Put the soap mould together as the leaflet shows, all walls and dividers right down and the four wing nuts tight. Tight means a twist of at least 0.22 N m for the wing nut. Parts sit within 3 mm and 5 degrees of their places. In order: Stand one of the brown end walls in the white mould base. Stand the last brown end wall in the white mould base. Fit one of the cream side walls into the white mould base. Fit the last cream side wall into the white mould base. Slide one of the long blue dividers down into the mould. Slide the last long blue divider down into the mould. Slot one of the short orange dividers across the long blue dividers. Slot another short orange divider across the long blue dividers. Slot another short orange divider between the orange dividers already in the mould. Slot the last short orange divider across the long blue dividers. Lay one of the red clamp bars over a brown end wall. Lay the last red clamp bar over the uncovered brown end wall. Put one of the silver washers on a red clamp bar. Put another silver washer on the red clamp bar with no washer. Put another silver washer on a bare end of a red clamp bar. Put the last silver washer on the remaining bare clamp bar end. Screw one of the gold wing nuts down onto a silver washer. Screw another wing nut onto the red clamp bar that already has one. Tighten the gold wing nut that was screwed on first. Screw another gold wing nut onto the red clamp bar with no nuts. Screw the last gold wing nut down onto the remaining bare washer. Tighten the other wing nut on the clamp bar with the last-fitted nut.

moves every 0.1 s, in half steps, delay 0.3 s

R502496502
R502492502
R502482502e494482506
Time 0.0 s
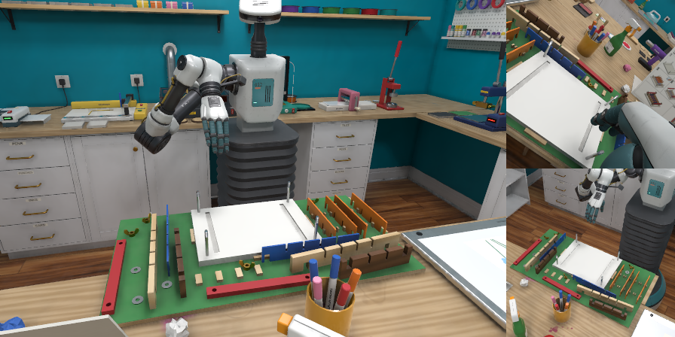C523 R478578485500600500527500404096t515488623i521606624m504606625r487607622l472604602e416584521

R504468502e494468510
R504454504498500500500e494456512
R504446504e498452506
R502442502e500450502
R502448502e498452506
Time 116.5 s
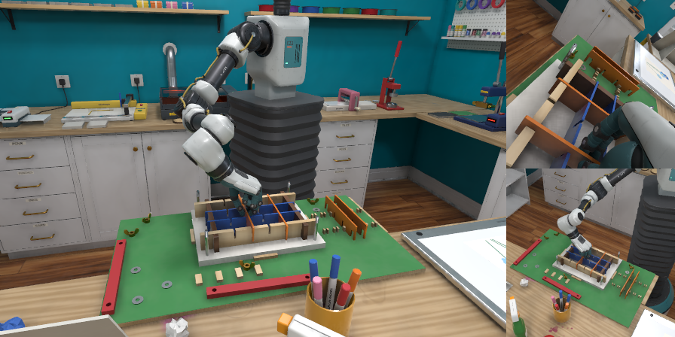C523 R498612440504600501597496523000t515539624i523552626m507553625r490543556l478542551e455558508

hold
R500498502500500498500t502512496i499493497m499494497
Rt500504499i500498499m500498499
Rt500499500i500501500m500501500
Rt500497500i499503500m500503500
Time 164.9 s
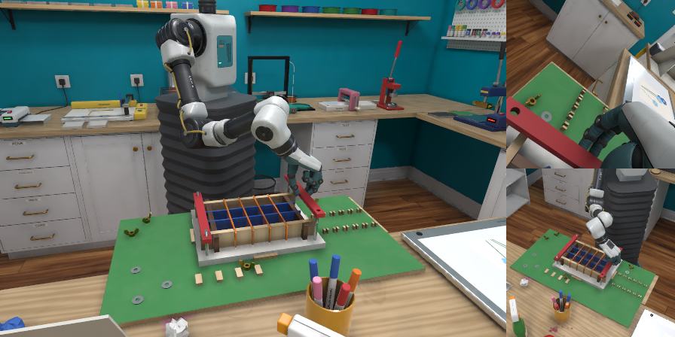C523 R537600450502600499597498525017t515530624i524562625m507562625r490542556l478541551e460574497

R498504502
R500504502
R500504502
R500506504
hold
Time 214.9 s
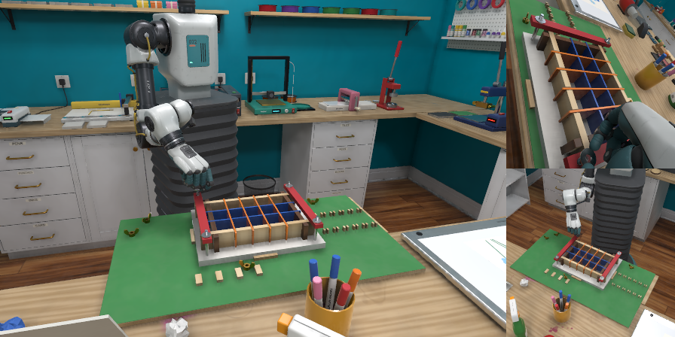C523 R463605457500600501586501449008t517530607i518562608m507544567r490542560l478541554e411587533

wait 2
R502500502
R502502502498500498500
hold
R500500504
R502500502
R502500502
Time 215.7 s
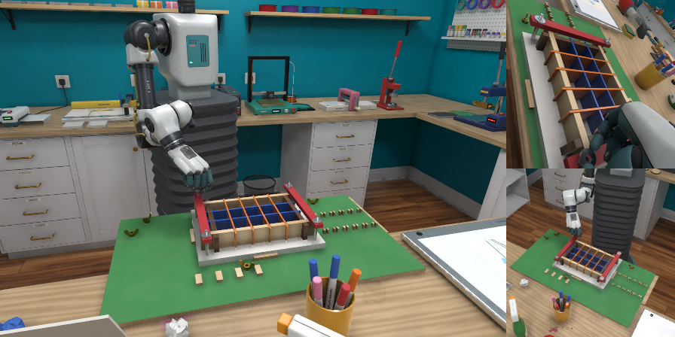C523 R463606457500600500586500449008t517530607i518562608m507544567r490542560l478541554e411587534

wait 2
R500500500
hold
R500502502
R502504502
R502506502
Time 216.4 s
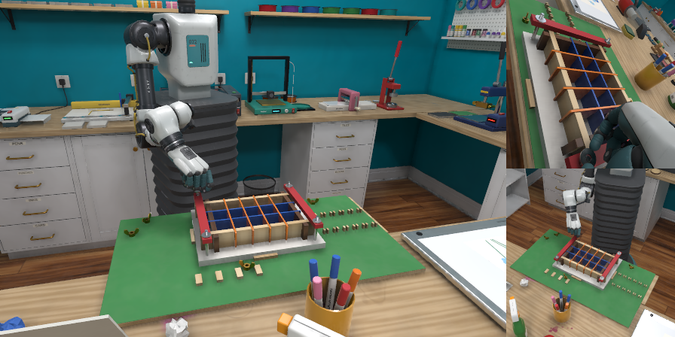C523 R463607457501600500586499449008t517530607i518562608m507544567r490542560l478541554e410587534

R502506502
R502506502
R502506502
hold
hold
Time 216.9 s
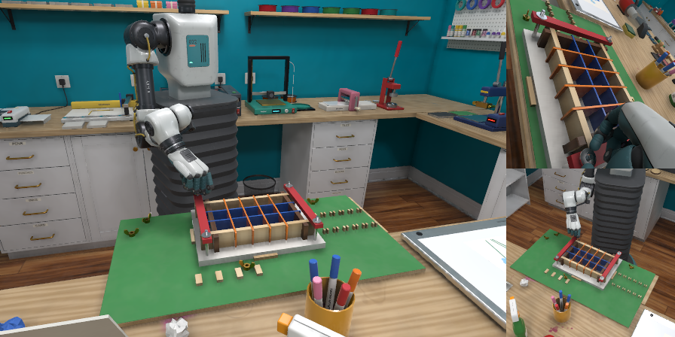C523 R463608457501600500586499449008t517530607i518562608m507544567r490542560l478541554e410588535

hold
Ri500498499
Rt499500500i500499500
Rt500498500i500502500
Rt500495501i500505500
Rt500495500i499506500
Rt500498500m500500504r500500502l500499502
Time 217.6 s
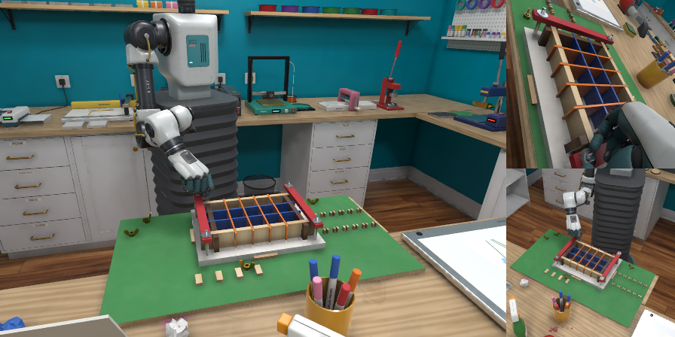C523 R463609457501600500586499449008t517530607i518562608m507544567r490542560l478541554e410588535

Rt500500499m500500505l500499504
Rm500500506
Rr500500502l501499503
Rl501500501
R500492502m500500501r500500502l501500501
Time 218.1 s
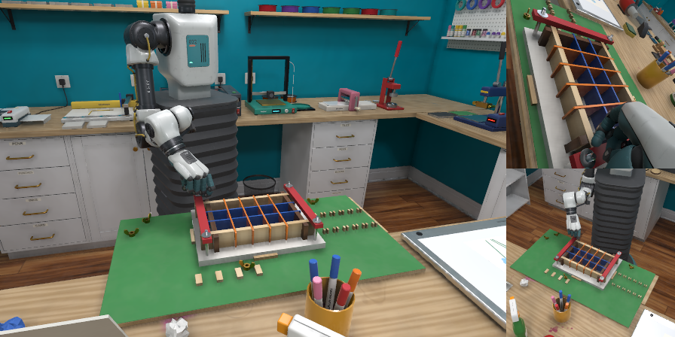C523 R463609457501600500586499449015t517526607i517568608m507543570r490542561l478540556e410588535

R500478502r499500502l500500501
R502464500
R502452500r500499501
R502448502r500499501
R502446502
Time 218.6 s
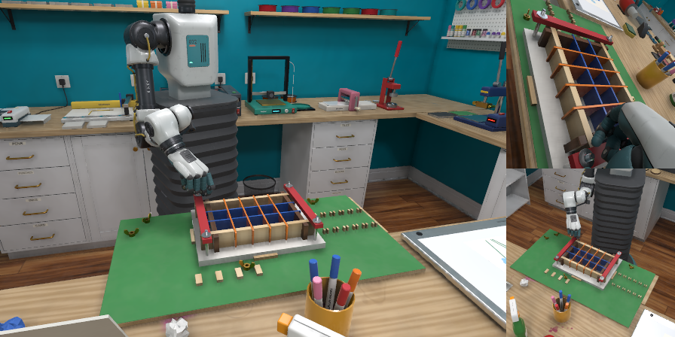C523 R463608457501600500586499449015t517526606i517568608m507543574r490542564l479539559e410588535

R502458502r500499501
R500478502
hold
hold
hold
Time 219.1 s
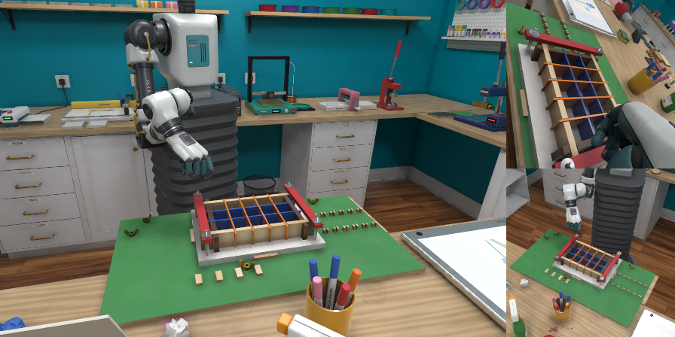C523 R463596457501600500586499449015t517526606i517568608m507543574r490540566l478539560e412586530

Rt500500501i500501501
Rt501494509i499508510
Rt500481517i497523517
Rt499469516i498531514
Rt500469508i500525505
Rt498479501i501515499
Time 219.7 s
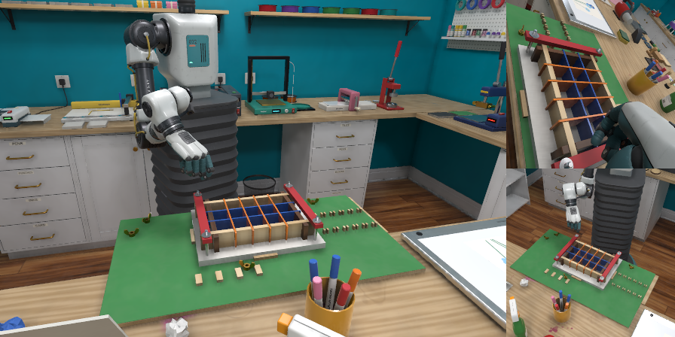C523 R463595457500600500586499449020t518523611i516573615m507543574r490540566l478539560e412586530

hold
Ri500504499
hold
R490496498t500516501i500489501
R468496491500496500500i500488501
R443498484500492500500t500514501i500487501
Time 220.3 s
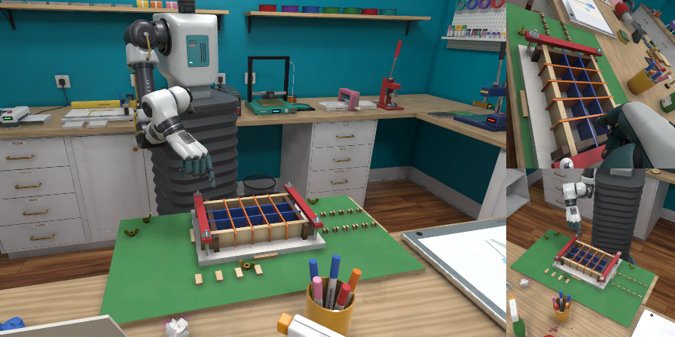C523 R463595457501600500586499449071t516488623i515605624m507543574r490540566l478539560e412586530

R421498479500488500500t499511500i500487500
R409498476500486500500t499513500i500487500
R409498476500486500500t500513500i500488500
R415502479500488500500t500511500i500488500
R419518479500488500500t500509500i500488500
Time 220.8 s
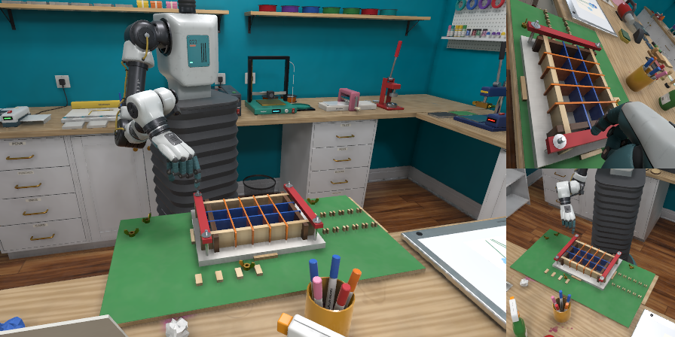C523 R452595454500600500589500454046t515505625i515590625m507543574r490540566l478539560e391583523

R429540481500490500500t500508500i500488500
R456566488500494498500t500509500i500488500
R480580495t500510500i500495500
R496572500t500504500i500495500
R502548500t500505500i500497500
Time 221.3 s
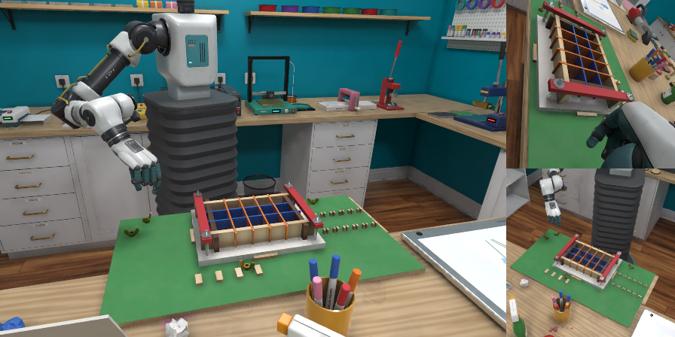C523 R429600447500600500593500464020t515522625i515570625m507543574r490540566l478539560e354560514

R504522500t500503499i500494499r500500499
R502504502500500502500i500498500r500501500
Rt500501500
Rr500500501
Ri500501500
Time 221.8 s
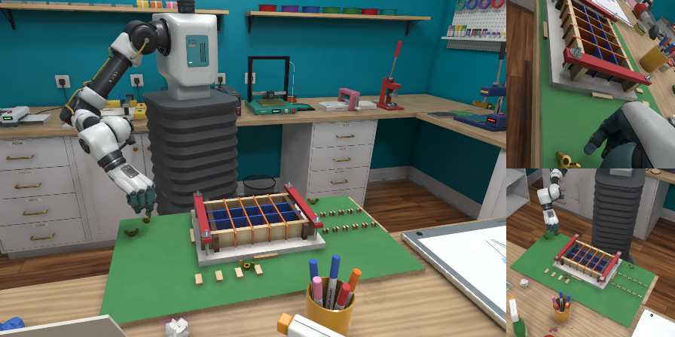C523 R427616447501600500594499465006t515531625i515561625m507543574r490540566l478539560e358567520

hold
R502498500
hold
R502502500
R500512500
R500520500
R500522500
R502518500
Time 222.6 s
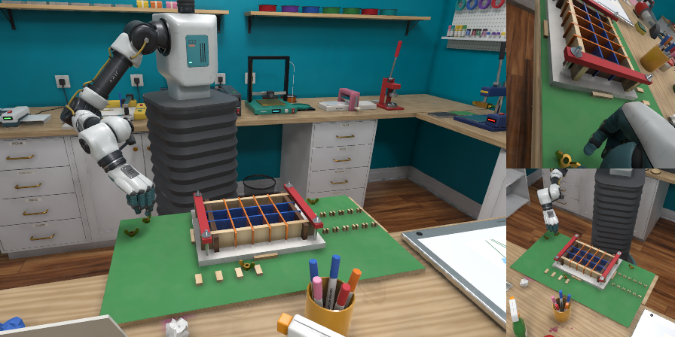C523 R426616447500600500594500465005t515532625i516561625m507544574r490540567l478539560e359567520

hold
R502500500
hold
hold
Rt500506500i500495500
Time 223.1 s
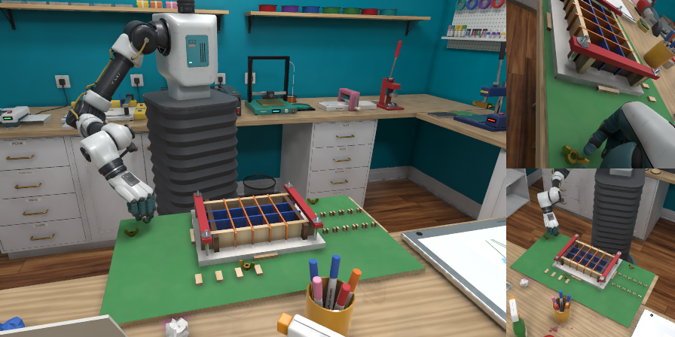C523 R426621447500600500594500465005t515532625i516561625m507544574r490540567l478539560e362570521

hold
Rt500506500i501495500
Rt500506500i501495500
Rt500505500i501495500
Rt500505500i500495500
Rt500505498i500496498r500500499
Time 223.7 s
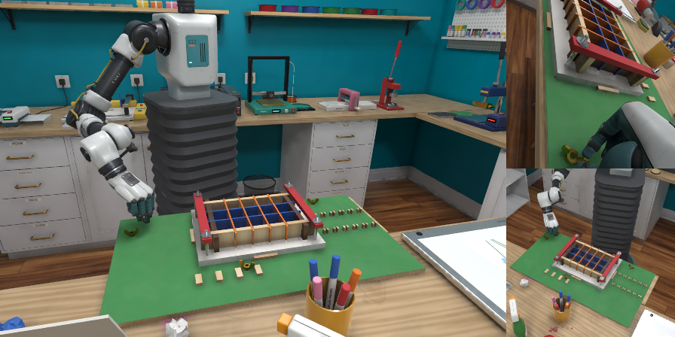C523 R426621446500600500594500465000t515538625i516556626m507544574r490540567l478539560e362570521

Rt501508497i501493497m500500497r500500497l501500498
hold
Rt501509497i501491497m500500497r500500497l501500497
Rm500500497r500500497
R502488502m500500497r500500497l500500498
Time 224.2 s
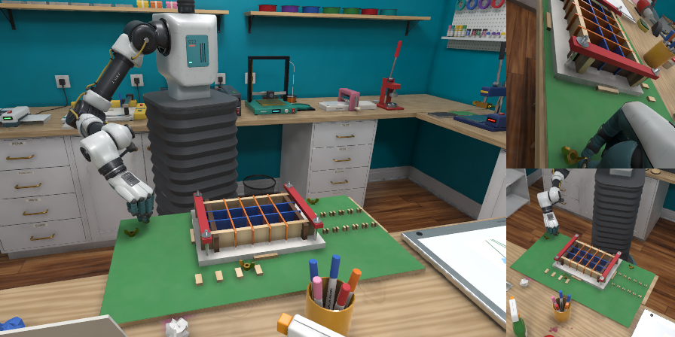C523 R426621446500600500594500465000t515541625i516555626m507544572r490540564l479539558e362570521

R502462502m500500497r500500497l500500498
R502430500
R502404500m500500497r500501498l500501498
R512396504
R536406511502504498500
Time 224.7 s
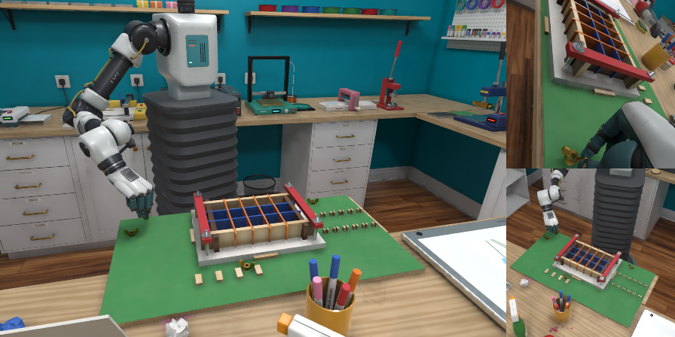C523 R426616446500600500594500465000t515541625i516554626m507544568r490540561l479539555e360568520

R559428516500508496500m500501499r500501499l500501499
R579462519500512496500
R589490520500514496500
R595498522500514496500
R597498524498514496500
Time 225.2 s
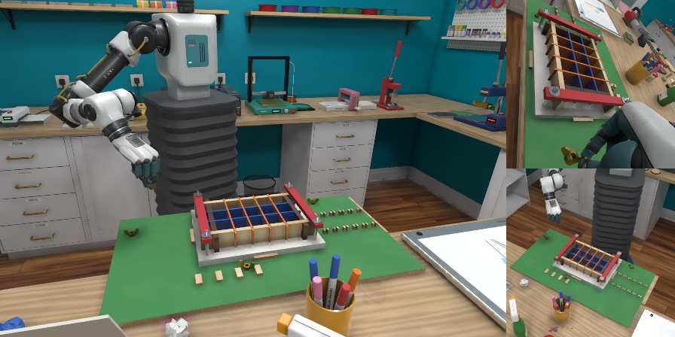C523 R434594448502600499592498461000t515541625i516554626m507544565r490541559l478541553e355560513

R585498521498512496500
R567502519500508496500
R540512512500506498500
R518524505
R502522502
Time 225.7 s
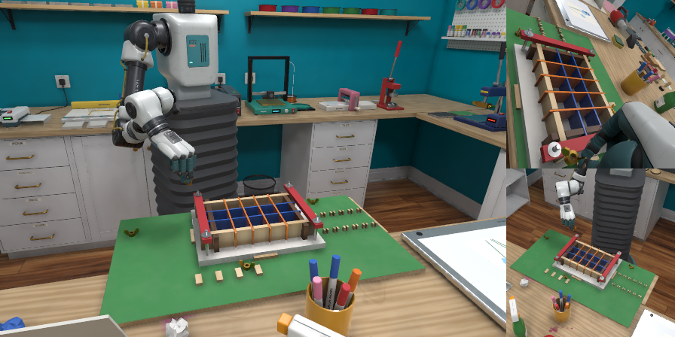C523 R458594454506600499587494451000t515541625i516554626m507545565r490541559l478541553e394584524

R500510502
hold
hold
hold
hold
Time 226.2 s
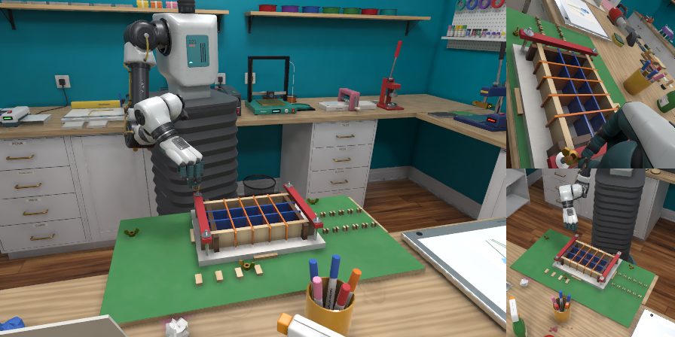C523 R461598455507600499586494449000t515541625i516554626m507545565r490541559l478541553e403586529

hold
R502500502498500502500
R504502504498500504500
R504502504
R502500502
R500502502
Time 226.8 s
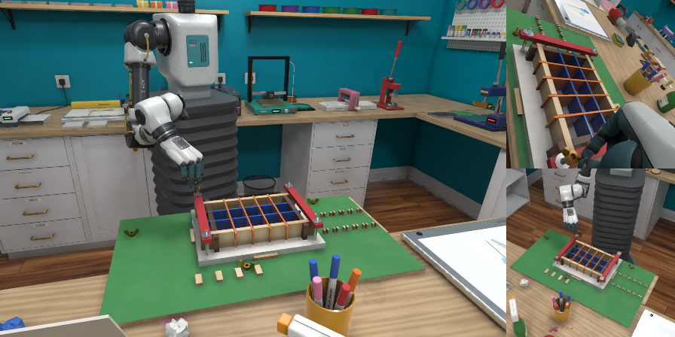C523 R461598455506600498586494449000t515541625i516554626m507545565r490541559l478541553e404586529

R500502502
R502504502
R502504502
R502504502
R502502502
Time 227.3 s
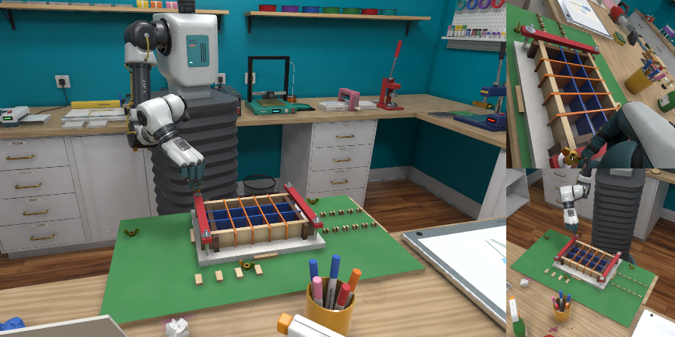C523 R461600455505600498586495449000t515541625i516554626m507545565r490541559l478541553e405586530

R502502502
hold
hold
R498498504502500502500t501506498i501494498
R494498508502500504500t500502499i500498499
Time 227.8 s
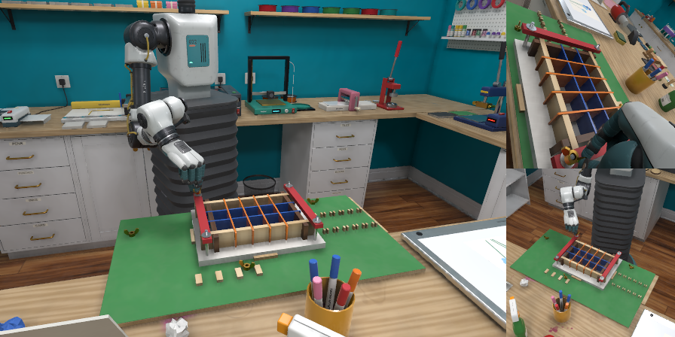C523 R462601455505600498586495449000t515541625i516555626m507545565r490541559l478541553e405587531

R490498510502500506500t500498500i500501500
R486500511t500496500i500502499
R483500513502500506500t500493500i500503499
R481500513t500483500i499513498m500499503r500500502l500499502
R475498513t500479500i499520497m500499504r500500504l501498503
